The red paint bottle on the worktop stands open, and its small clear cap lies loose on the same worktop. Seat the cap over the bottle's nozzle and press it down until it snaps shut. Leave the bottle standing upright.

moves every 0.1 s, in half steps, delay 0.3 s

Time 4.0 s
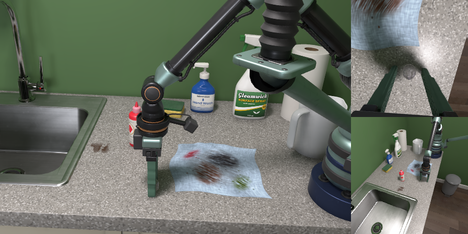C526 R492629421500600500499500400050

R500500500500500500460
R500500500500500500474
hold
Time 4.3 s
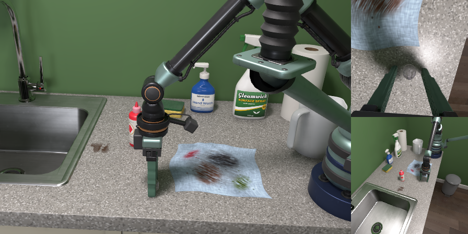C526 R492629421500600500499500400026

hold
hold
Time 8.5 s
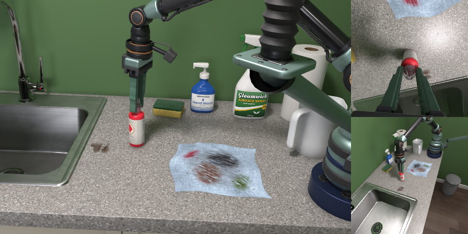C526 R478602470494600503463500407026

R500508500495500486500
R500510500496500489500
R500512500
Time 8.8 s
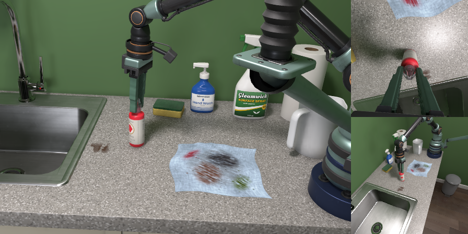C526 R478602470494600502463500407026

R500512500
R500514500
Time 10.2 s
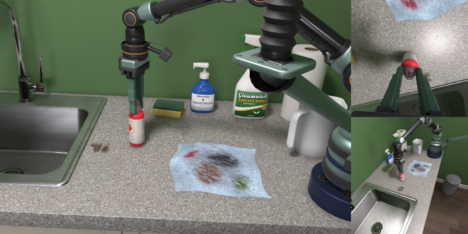C526 R478602470500600500463500407026

R500506500
R500510500
R500508500
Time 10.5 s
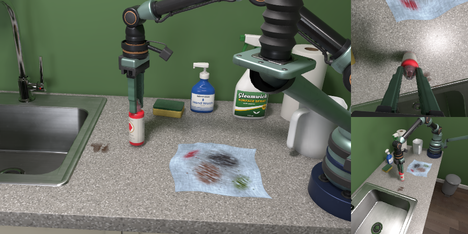C526 R478602470500600500463500407026

R500502500500500500524
hold
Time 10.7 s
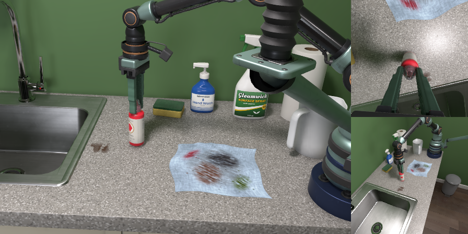C526 R478603470500600500463500407026

hold
hold
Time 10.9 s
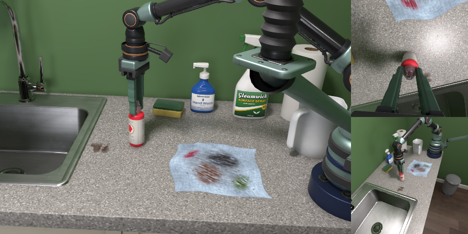C526 R478603470500600500463500407028

R500498500
R500484500
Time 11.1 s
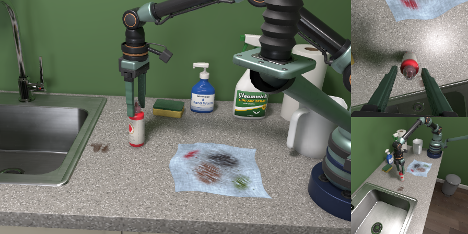C526 R478604470500600500463500407050

R500468500
R500452500
R504442498
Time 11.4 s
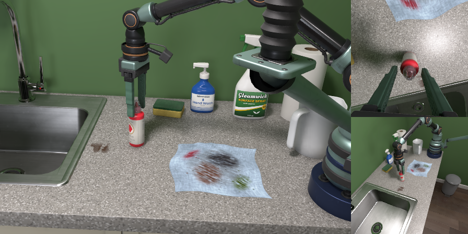C526 R478603470500600500463500407050

R512438494
R522444491
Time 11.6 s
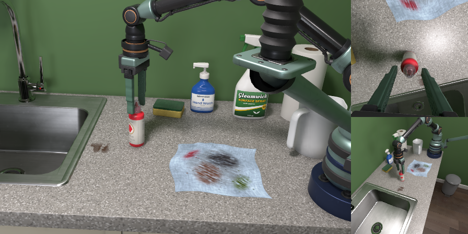C526 R478599470500600500463500407050

R526458489
R524472491
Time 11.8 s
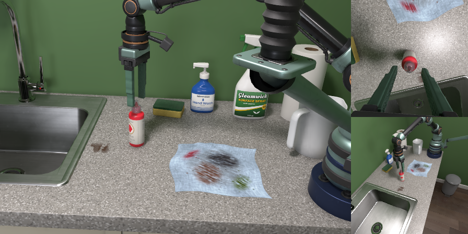C526 R479593469500600500463500407050

R515488494
hold
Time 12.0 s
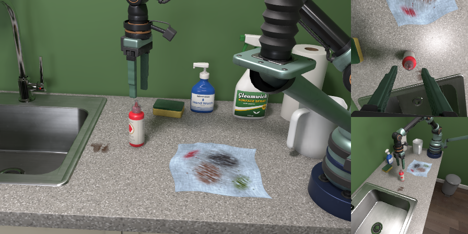C526 R481587468499600500463500407050

hold
R500500500
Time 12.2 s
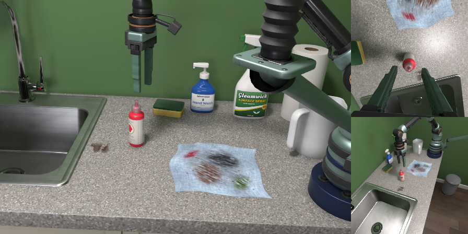C526 R483585467500600500463500407050

hold
hold
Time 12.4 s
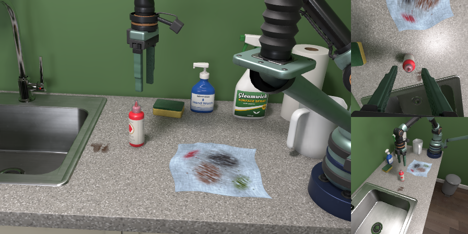C526 R484585467500600500463500407050

hold
hold
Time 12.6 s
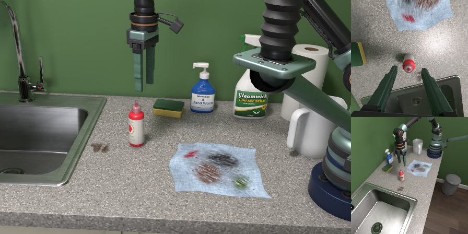C526 R484585467500600500463500407050

hold
hold
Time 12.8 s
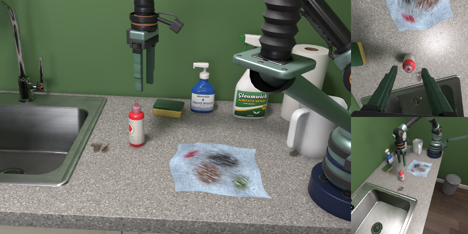C526 R484585467500600500463500407050

hold
hold
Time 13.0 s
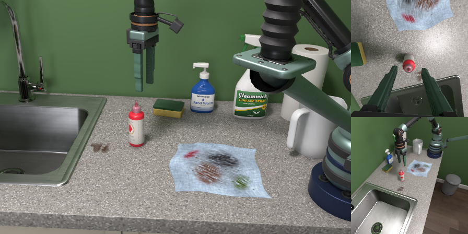C526 R484585467500600500463500407050

done
